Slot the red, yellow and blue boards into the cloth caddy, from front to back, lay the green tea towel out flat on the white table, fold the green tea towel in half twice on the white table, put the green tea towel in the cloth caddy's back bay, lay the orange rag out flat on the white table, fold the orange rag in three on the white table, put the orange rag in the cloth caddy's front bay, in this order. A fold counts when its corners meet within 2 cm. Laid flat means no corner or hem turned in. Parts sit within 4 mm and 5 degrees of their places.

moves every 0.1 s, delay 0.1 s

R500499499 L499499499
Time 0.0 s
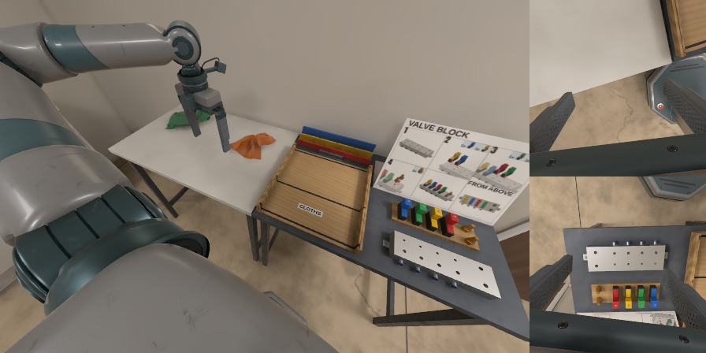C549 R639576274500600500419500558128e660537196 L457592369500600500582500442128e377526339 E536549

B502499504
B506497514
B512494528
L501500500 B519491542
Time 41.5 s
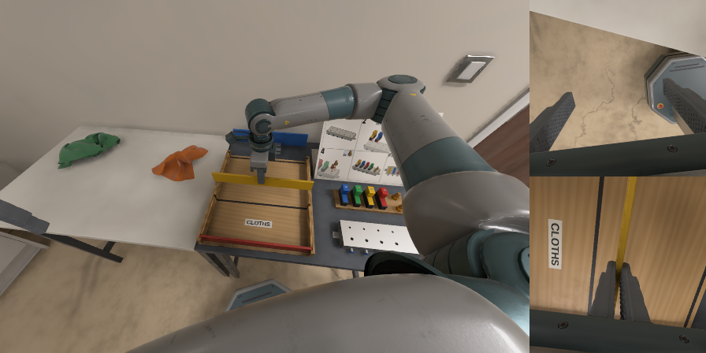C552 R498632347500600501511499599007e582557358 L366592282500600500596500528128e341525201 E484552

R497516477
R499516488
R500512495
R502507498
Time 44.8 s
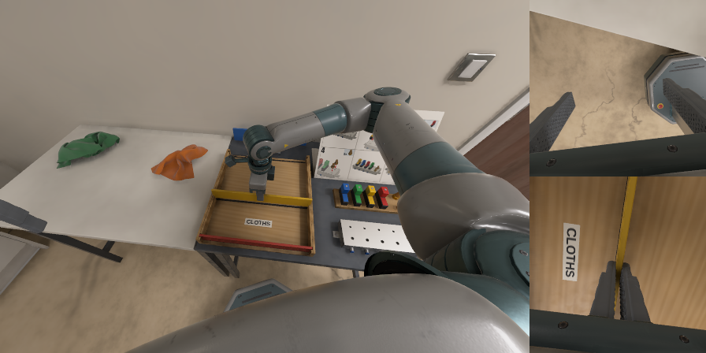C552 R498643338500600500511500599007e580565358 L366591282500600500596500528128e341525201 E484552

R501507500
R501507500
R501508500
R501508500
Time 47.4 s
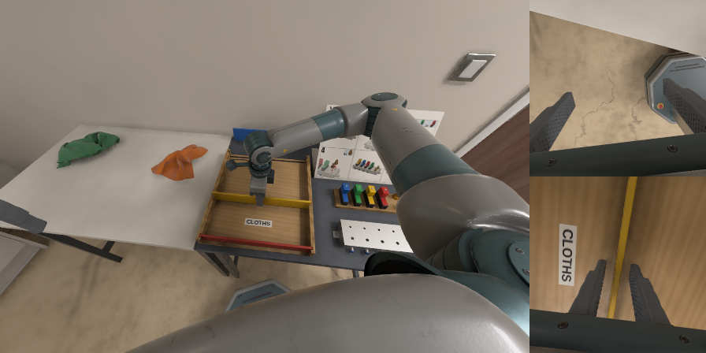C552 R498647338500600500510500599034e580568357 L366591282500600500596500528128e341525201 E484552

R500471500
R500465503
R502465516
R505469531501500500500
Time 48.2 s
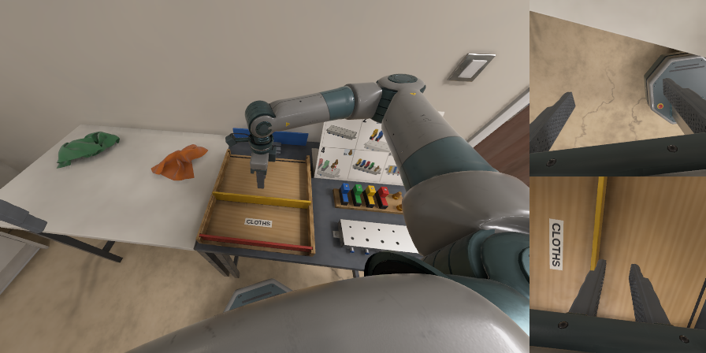C552 R499632350500600501510499599034e583557358 L366591282500600500596500528128e341525201 E484552

R506494561503500500500
R506496562503500500500
R508498561503500500500
R509499560503500500500
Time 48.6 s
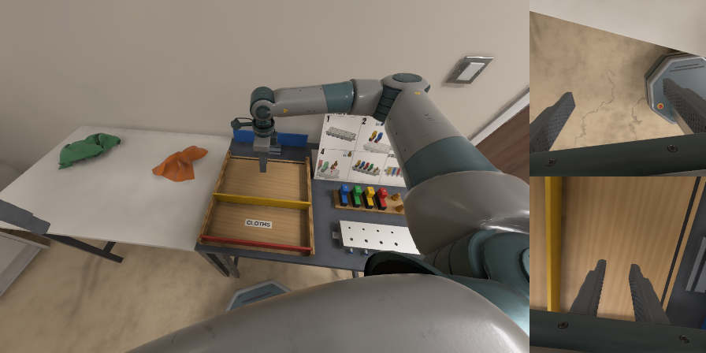C552 R500632369500600503510497599034e585557358 L366593282500600500596500528128e341526201 E484552

R509499560503500500500
R509499561503500500500
R508500561504500500500
R508501561
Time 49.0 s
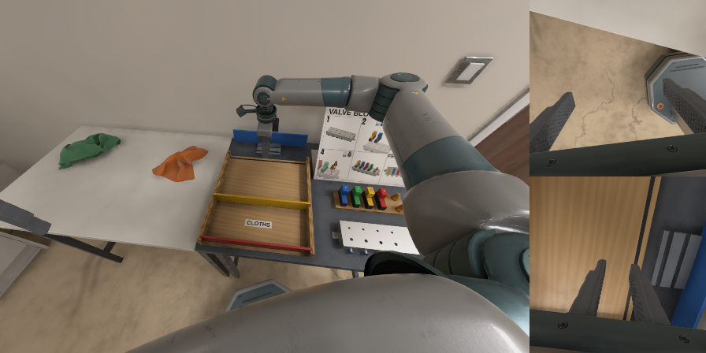C552 R503632388501600505510495599034e583556358 L366593282500600500596500528128e341526201 E484552

R508501561504500500500
R508501559
R509500554503500500500
R509499548503500500500
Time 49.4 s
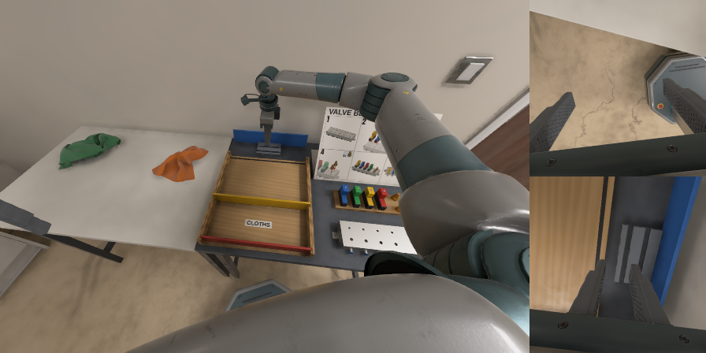C552 R505633408501600507510493599034e577557359 L366593282500600500596500528128e341526201 E484552

R508498539
R506498532
R504498523502500500500
R502498516
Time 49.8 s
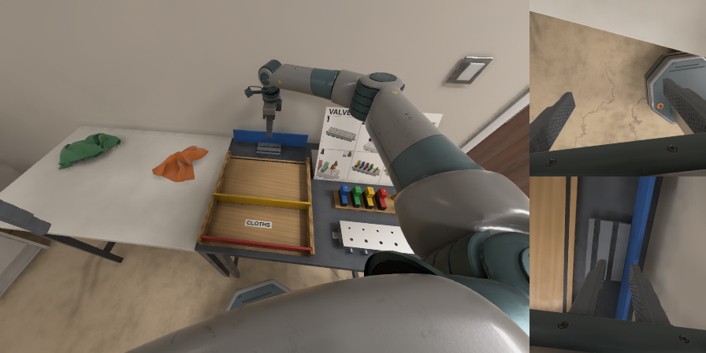C552 R507633421501600509510491599034e571557360 L366593282500600500596500528128e341526200 E484552

hold
hold
hold
R502499500501500500500
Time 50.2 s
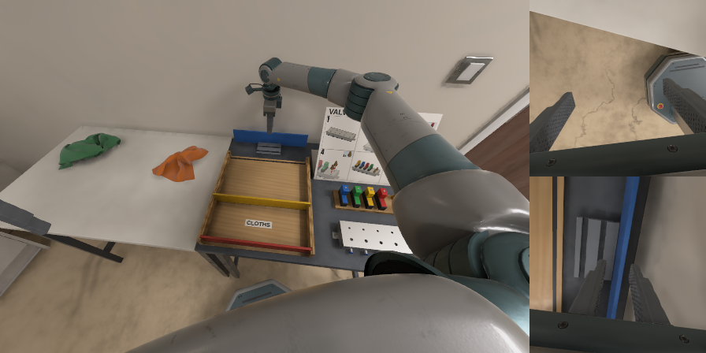C552 R507632426501600510510490599034e568557360 L366593282500600500596500528128e341526201 E484552

hold
hold
R501500499
R501502499
R501505499
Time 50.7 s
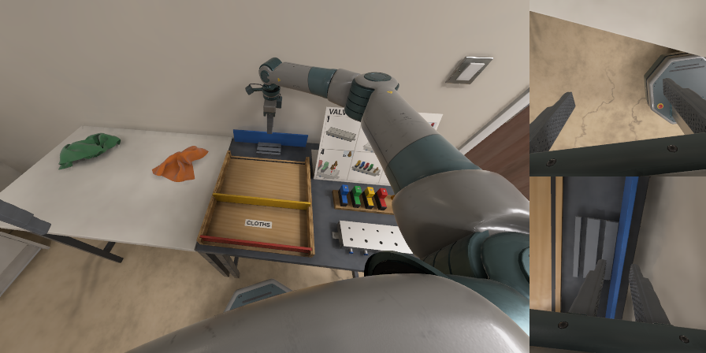C552 R507632426501599510510490599034e569557360 L366593282500600500596500528128e341526201 E484552

R501509500
R501513500
R501515500
R501517500
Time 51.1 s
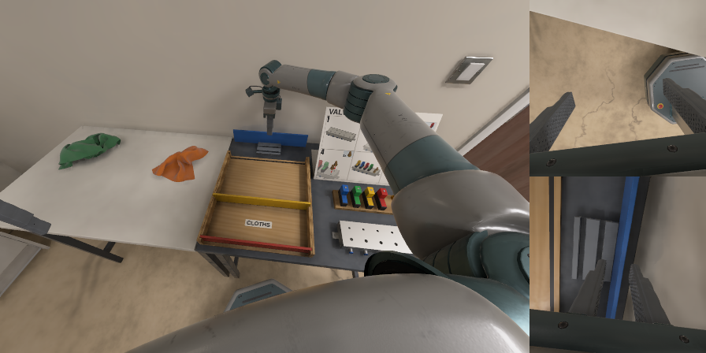C552 R507635426501599510510490599034e568558360 L366593282500600500596500528128e341526201 E484552

R501518500
R501516500
R501513500
R502509499
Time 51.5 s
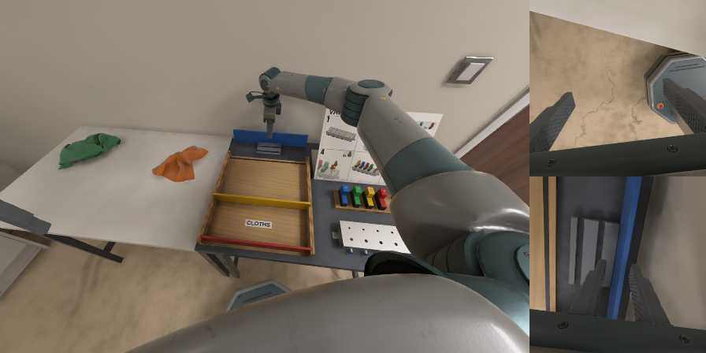C552 R507641426501599510511490599034e567562360 L366593282500600500596500528128e341526201 E484552

R502507499
hold
hold
R502500499
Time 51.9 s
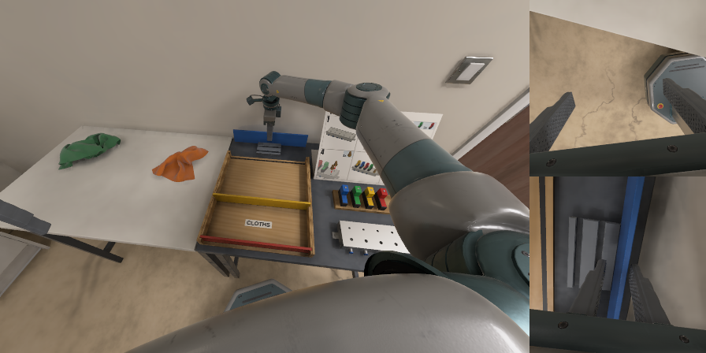C552 R507644426501599510510490599034e567563360 L366593282500600500596500528128e341526201 E484552

hold
hold
hold
R501499499500500499497
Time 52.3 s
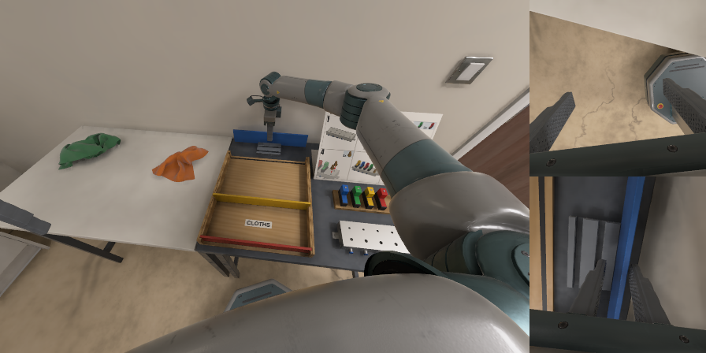C552 R508644426501599510510490599034e567563360 L366593282500600500596500528128e341526201 E484552

hold
R501499499500500500497
hold
R501499499500500500497
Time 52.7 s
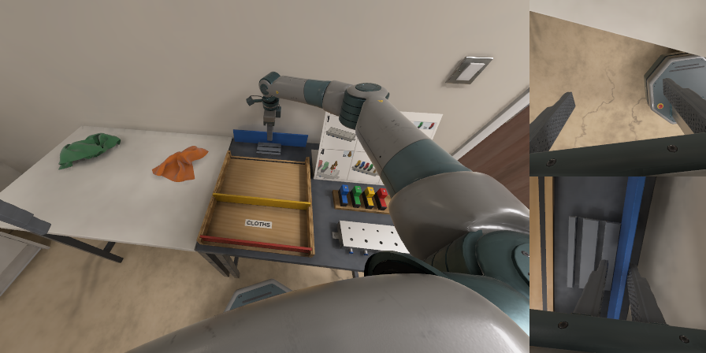C552 R507644426501599510510490599028e567563360 L366593282500600500596500528128e341526201 E484552

R501499499
R501499499500500500497
hold
R501499499500500500497
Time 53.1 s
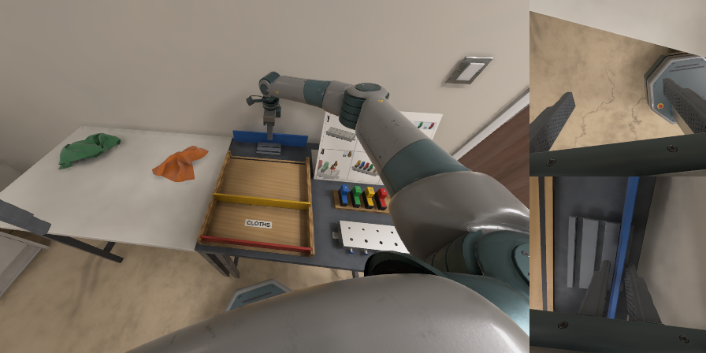C552 R507644426502599510510490599022e566563360 L366593282500600500596500528128e341526201 E484552

hold
R501499499501500500497
hold
R501499500500500500497
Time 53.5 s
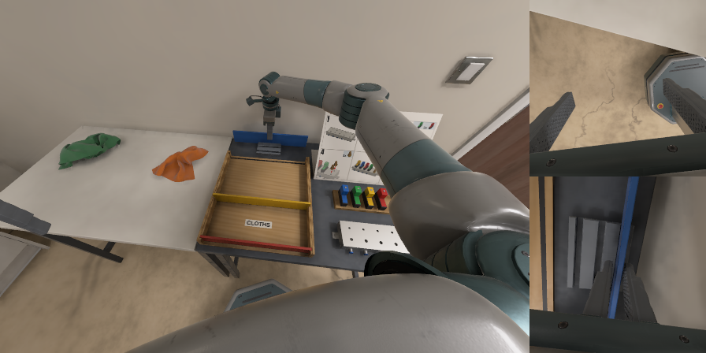C552 R507644426502599511510489599016e566563360 L366593282500600500596500528128e341526201 E484552

R501499499
R501499499500500501497
hold
R502499499500500500497
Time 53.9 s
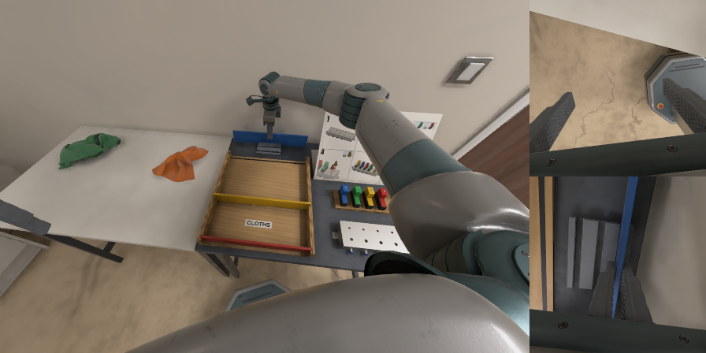C552 R507644426501599511510489599010e566563360 L366593282500600500596500528128e341526201 E484552

hold
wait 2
R501497498
R501495498
R501491497
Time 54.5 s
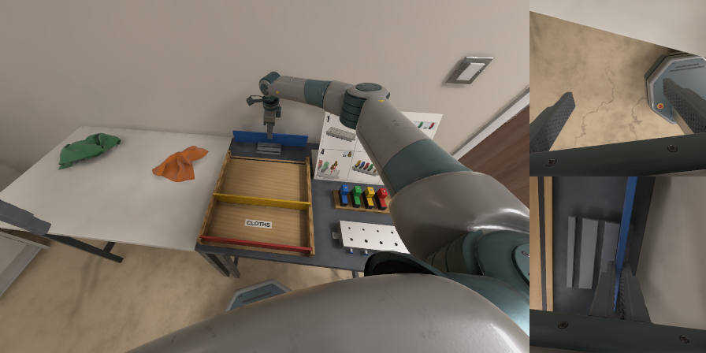C552 R507644426502599511510489599008e567563360 L366593282500600500596500528128e341526200 E484552

R501486496
R501480496
R501475496
R502470495
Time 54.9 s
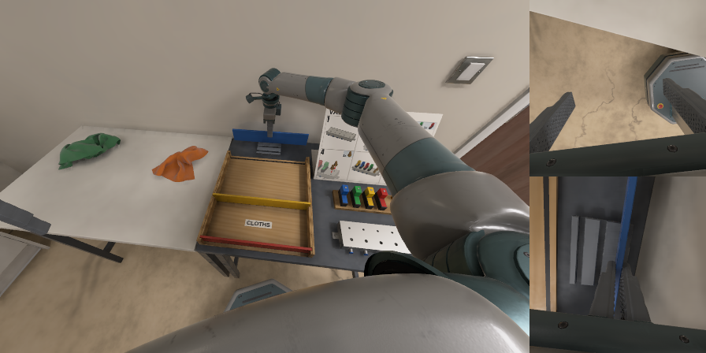C552 R507640425502599511510489599008e568561360 L366593282500600500596500528128e341526200 E484552

R502469491
R500474483499500501500
R498480476497500501500
R497488470496500501500
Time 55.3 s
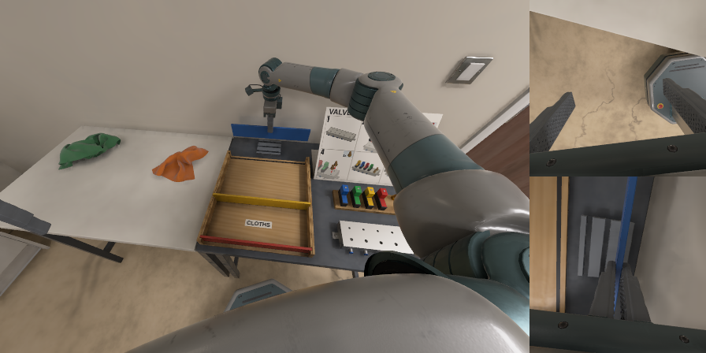C552 R507631423501599510510490599008e571557360 L366593282500600500596500528128e341526200 E484552

R497493467496500500500
R497497465496500500500
R497498463496500500500
R498498463495500501500
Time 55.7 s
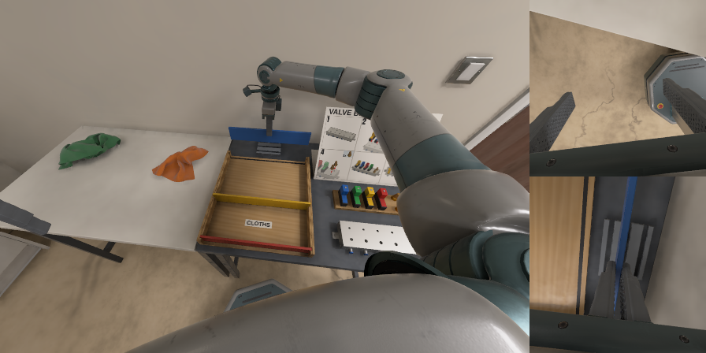C552 R506629412501600506510494599008e575555359 L366593282500600500596500528128e341526201 E484552

R498499464495500501500
R498500466496500501500
R497503470496500500500
R498507478
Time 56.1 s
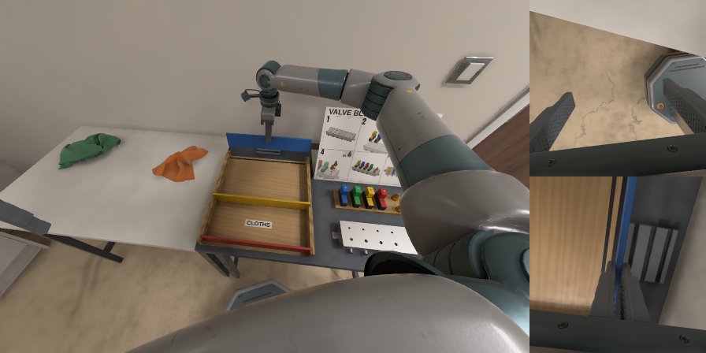C552 R505629402500600502510498599008e579556359 L366593282500600500596500528128e341526201 E484552

R499510486
R500510492
R501507496
hold
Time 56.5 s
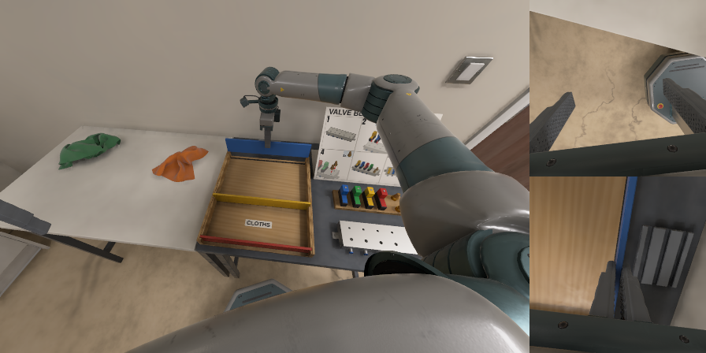C552 R504632397501600500510500599008e580558358 L366593282500600500596500528128e341526201 E484552

R502501499500500501500
hold
hold
hold
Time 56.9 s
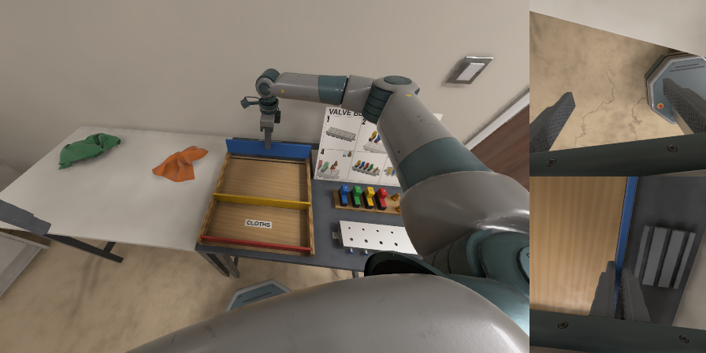C552 R504633397500600500510500599008e580558358 L366593282500600500596500528128e341526201 E484552

hold
R500499498
R501500498
R501502498
R501503499
R501504499
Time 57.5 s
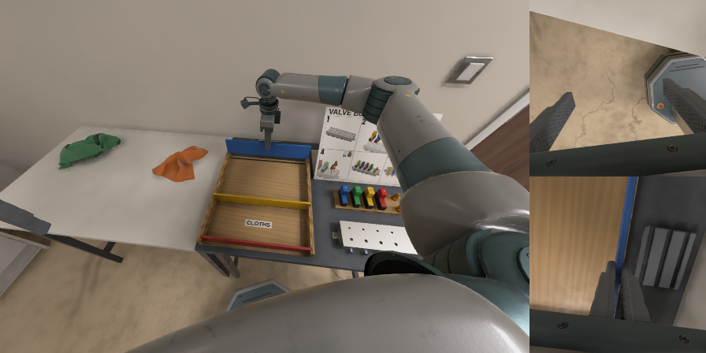C552 R504634397500600500510500599008e580559358 L366593282500600500596500528128e341526201 E484552

R501504499
R501505499
R501505499
R501505499
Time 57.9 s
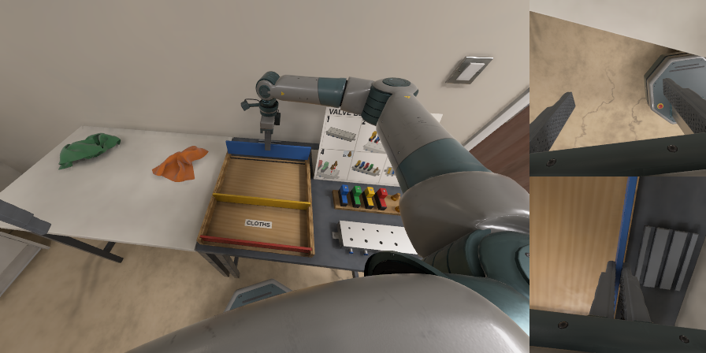C552 R504635397500600500510500599008e580559358 L366593282500600500596500528128e341526201 E484552

R501505499
R501503498
R501502499
hold
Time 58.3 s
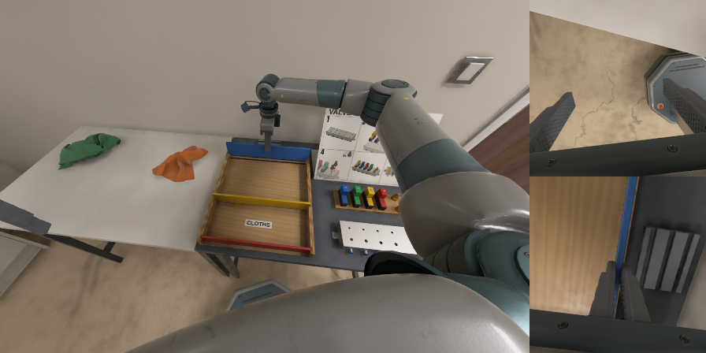C552 R504637397500600500510500599008e580560358 L366593282500600500596500528128e341526201 E484552

hold
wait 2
R501500499
R501501499
R502502499
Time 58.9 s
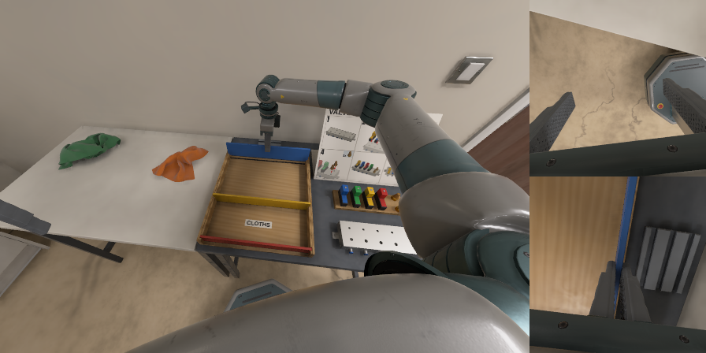C552 R504638397500600500510500599008e580561358 L366593282500600500596500528128e341526201 E484552

R502504499
R502505499
R501507499
R500507499
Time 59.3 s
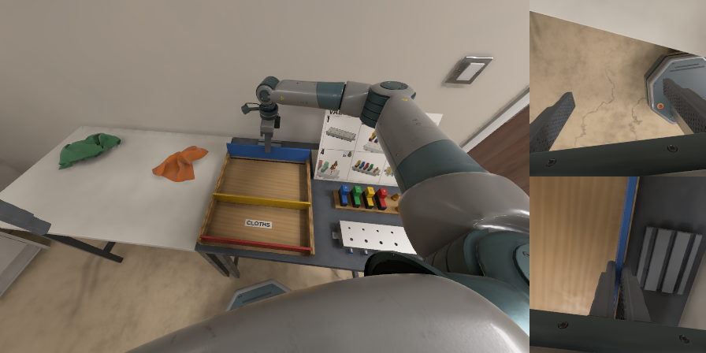C552 R504639397500600500510500599008e580561358 L366593282500600500596500528128e341526201 E484552

R500508499
R500507499
R501508499
R501507499
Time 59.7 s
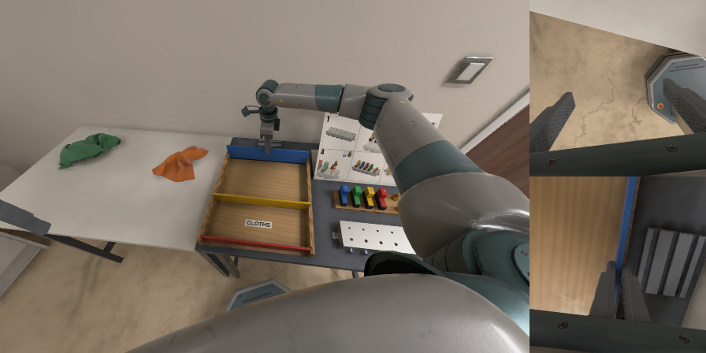C552 R504642397500600500510500599008e580563358 L366593282500600500596500528128e341526201 E484552

R501507499
R501506499
R501507499
R501509499
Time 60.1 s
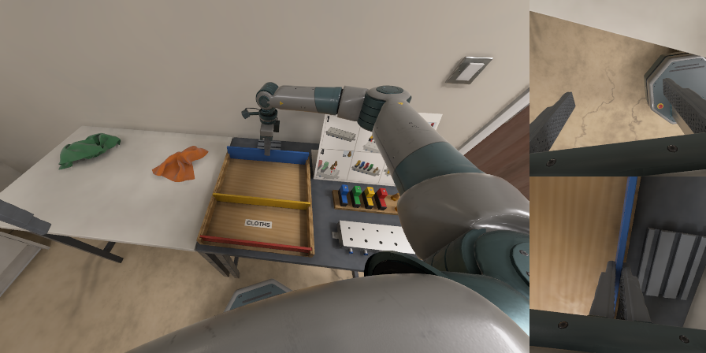C552 R504643397500600500510500599008e579564358 L366593282500600500596500528128e341526201 E484552

hold
R502509498
hold
hold
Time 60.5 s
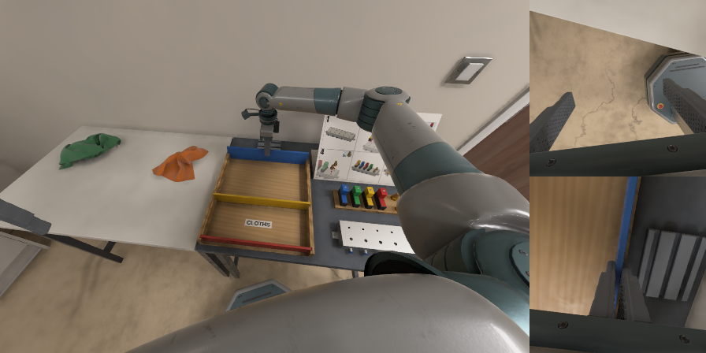C552 R504644397500600500510500599008e579565358 L366593282500600500596500528128e341526201 E484552

R502506498
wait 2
R502505498500500500532
R502503498
R502500499
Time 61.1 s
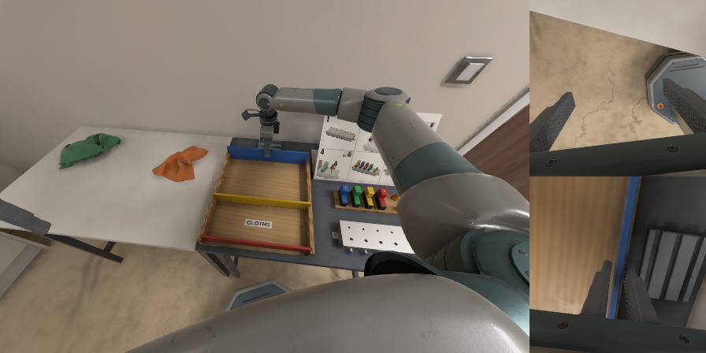C552 R504646397500600500510500599034e579565358 L366593282500600500596500528128e341526201 E484552

R501495499500500500500
R501495499
hold
hold
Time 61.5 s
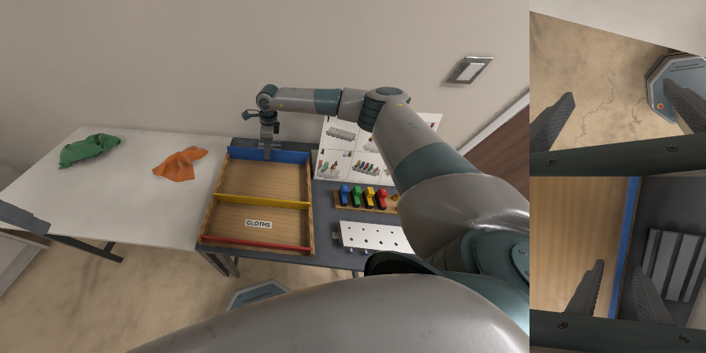C552 R504645397500600500510500599040e579565358 L366593282500600500596500528128e341526201 E484552

hold
R502496499
R502492499
R502484500
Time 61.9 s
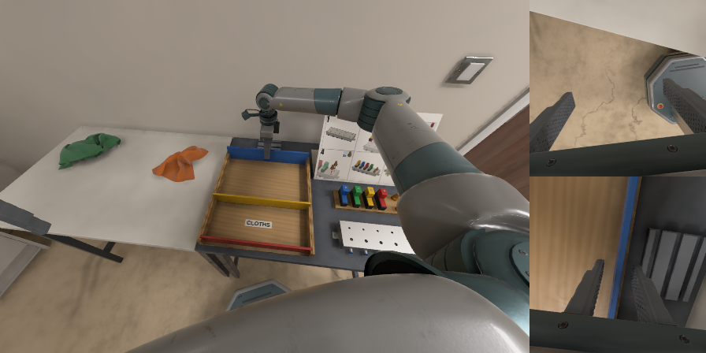C552 R504644397500600500510500599040e579565358 L366593282500600500596500528128e341526201 E484552

R503476501
R503465500
R503457498500499500500
R504457492500495500500
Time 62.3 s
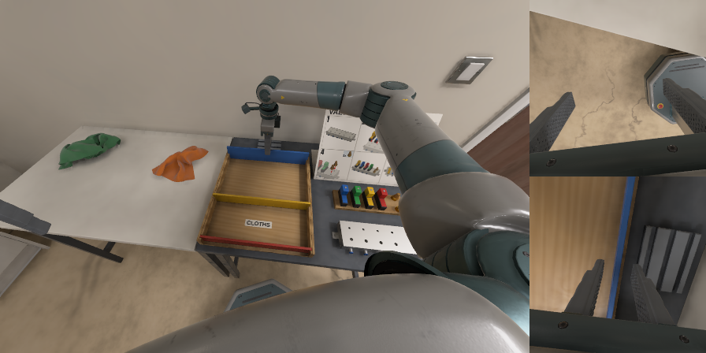C552 R505637397500600500510500599040e580561358 L366593282500600500596500528128e341526201 E484552

R506461488500491500500
R508472487500485500500
R508481487500480500500
R507487487499477500500
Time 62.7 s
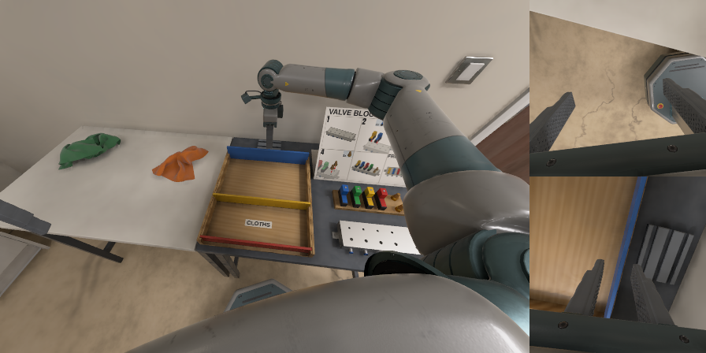C552 R506625394500600501500499600040e583555358 L366593282500600500596500528128e341526201 E484552

R507489486499475500500
R508489485500475500500
R510489483500474500500
R510488482500474500500
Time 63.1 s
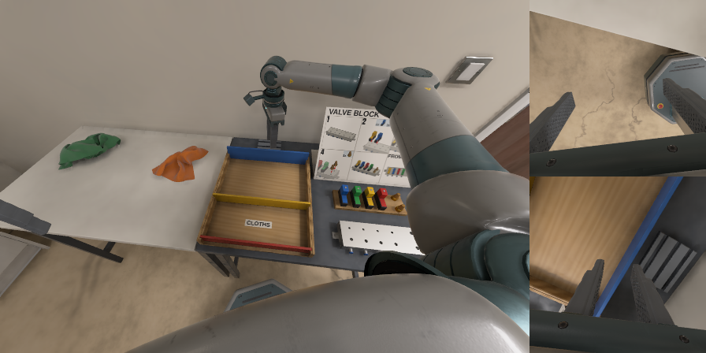C552 R508622390500600500473500596040e587553357 L366593282500600500596500528128e341526201 E484552

R511488481499475500500
R511489481499475500500
R511490480499475500500
R511489481500475500500
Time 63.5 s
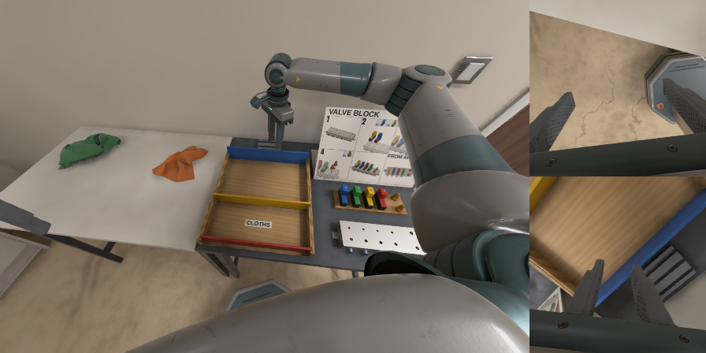C552 R511618384500600500447500585040e591552356 L366593282500600500596500528128e341526201 E484552

R511488482500475500500
R511487482500474500500
R511487481500474500500
R511487481500475500500
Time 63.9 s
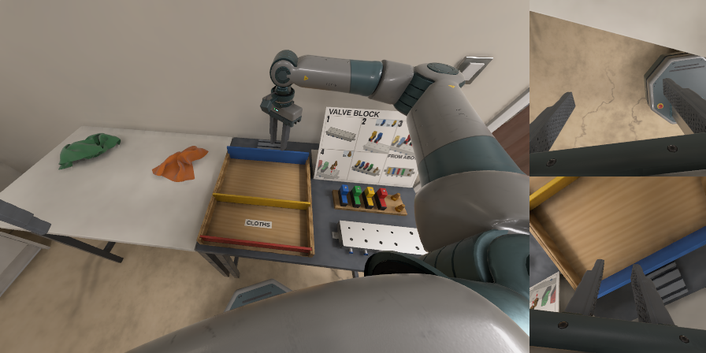C552 R514615379500600500426500567040e596550354 L366593282500600500596500528128e341526201 E484552

R511487481499475500500
R511487481499475500500
R511487481499475500500
R511487480500474500500
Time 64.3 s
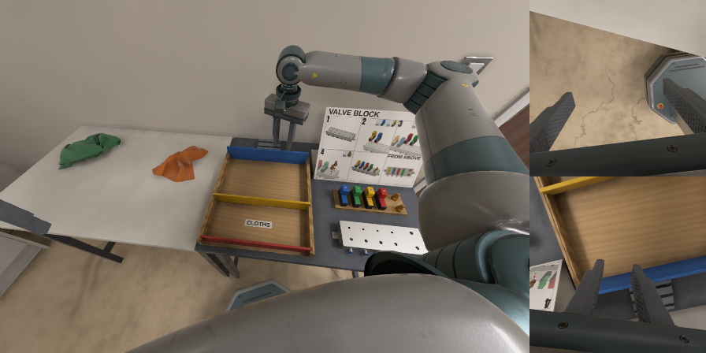C552 R518611373500600500410500544040e600548353 L366593282500600500596500528128e341526201 E484552

R512487480500474500500
R512487481500475500500
R511488482500475500500
R511489482500475500500
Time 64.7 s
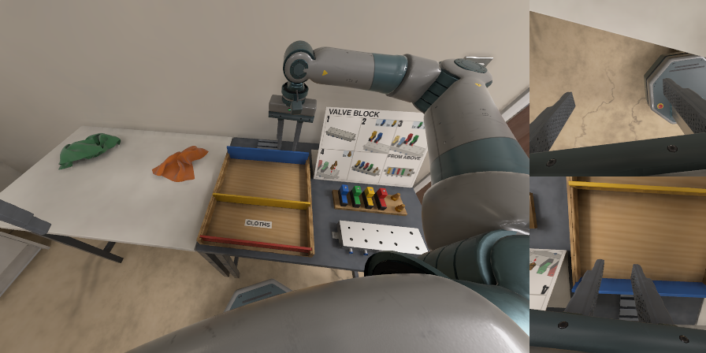C552 R521607367500600500401499517040e604547351 L366593282500600500596500528128e341526201 E484552

R511490482500475499500
R510490483499477499500
R509491485499479500500
R508492487500482500500
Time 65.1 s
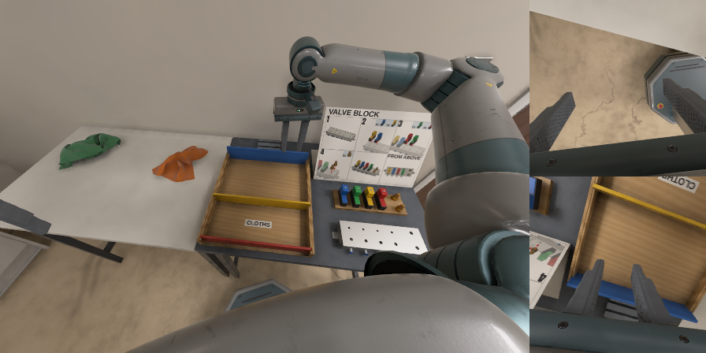C552 R524604362500600500401500490040e607546349 L366593282500600500596500528128e341526201 E484552

R507493488500485500500
R505494491500489500500
R503495494500493500500
R502497496
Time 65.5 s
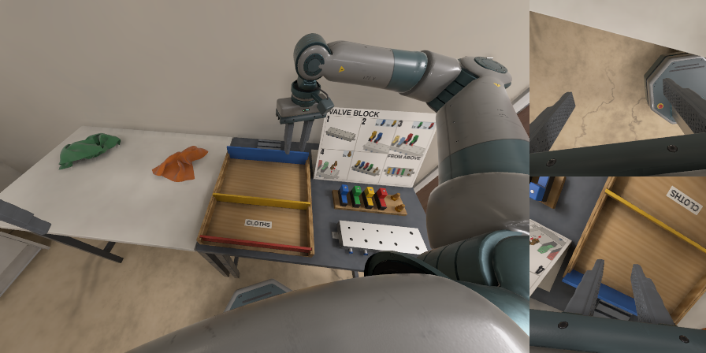C552 R526602359500600500403500474040e609545348 L366593282500600500596500528128e341526201 E484552

hold
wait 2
E501500
E516499
E544497
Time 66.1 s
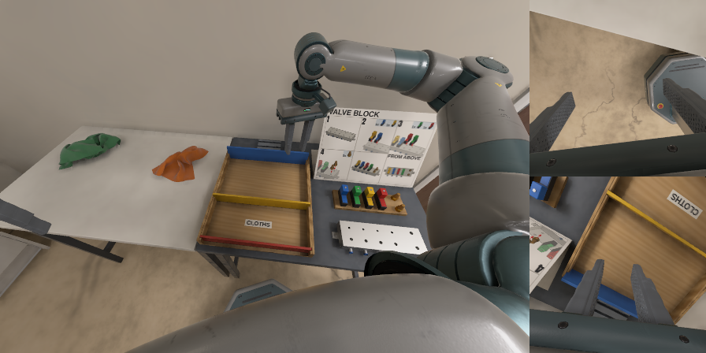C552 R526601358500600500404500472040e610545348 L366593282500600500596500528128e341526201 E484552

E579494
E610492
E631491
E639491
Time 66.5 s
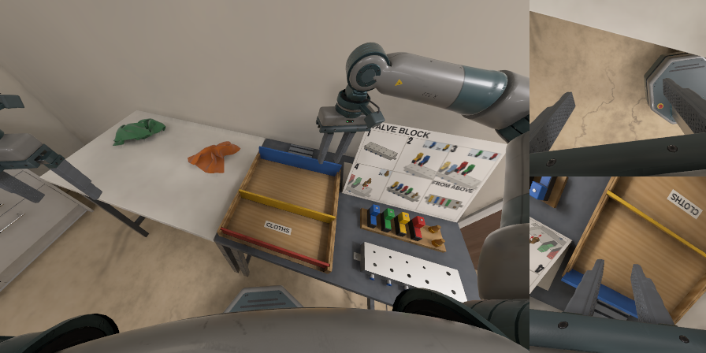C551 R559602346500600500400500500040e637545314 L385593317500600500600500501128e338526246 E500551

E632491
E612492
E580494
hold
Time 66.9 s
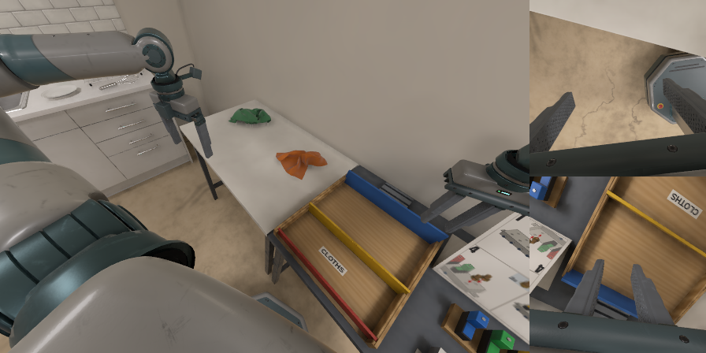C549 R612603296500600500416500554040e659546227 L450594367500600500584500446128e372527332 E533549

hold
hold
hold
hold
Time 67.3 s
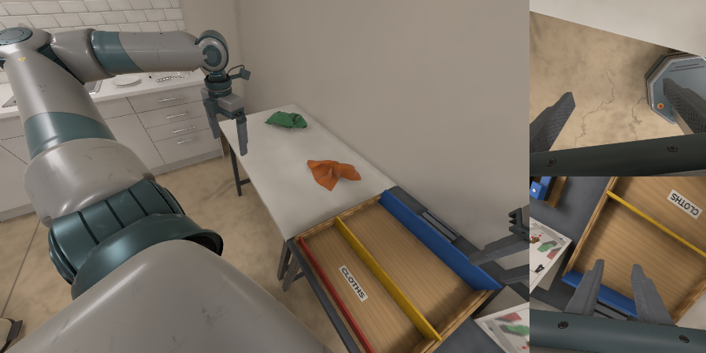C548 R620603279500600500425500566040e657546202 L471594373500600500575500434128e389527351 E542548

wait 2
B500501500
B501504499
B502508498
B503514497
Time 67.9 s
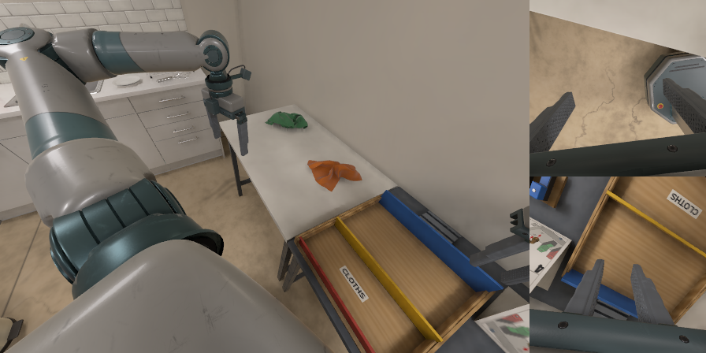C548 R620603278500600500425500566040e656546202 L471594373500600500575500434128e389527352 E542548

B503519495
B504524494
B506529493
B507534491
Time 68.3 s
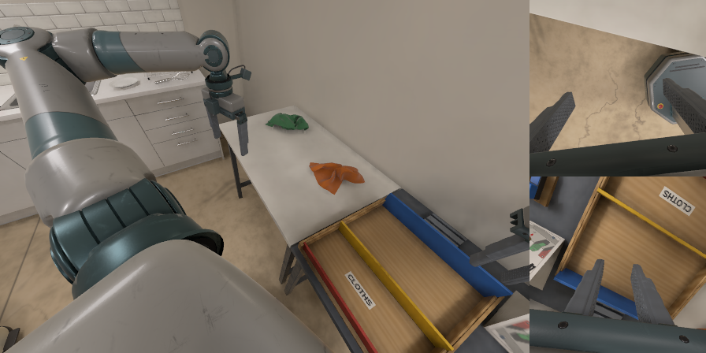C548 R620603278500600500425500566040e656546202 L471594373500600500575500434128e389527352 E542548

B508538490
B509542489
B510546488
B510550487
